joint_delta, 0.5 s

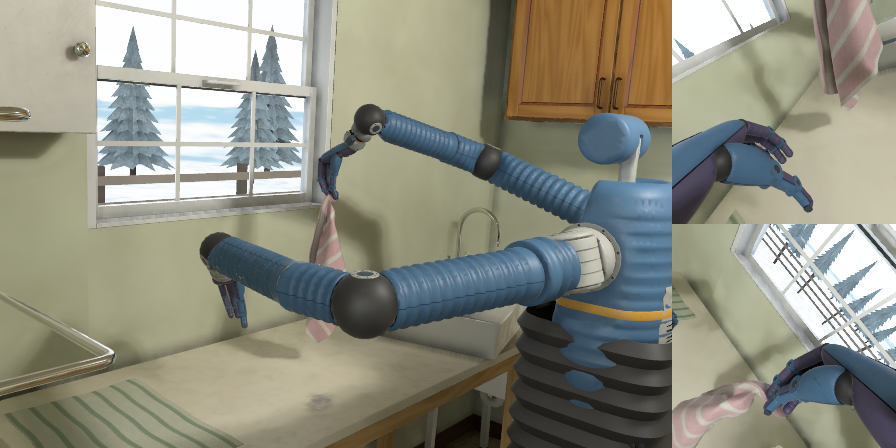R joints 108 5 -81 82 73 -87 65, 716 243 494, 0 0 -100, 98 21 0, 0, tips 15 30 144, 23 45 142, 6 42 143, -11 42 138. L joints 73 78 -73 90 117 -58 -25, 690 579 203, -9 -26 -96, -84 53 -7, 54, tips 15 -7 144, 23 -76 142, 6 -77 142, -11 -78 137. Torso joints 451. Camera -520 1585 703, 66 -73 -16, -73 -68 5

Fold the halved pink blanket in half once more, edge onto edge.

R471534531490549585283501t500515499i498493496m500496497r500500500 L491470479480629551590501t500501500i500500500m500500500r500500500
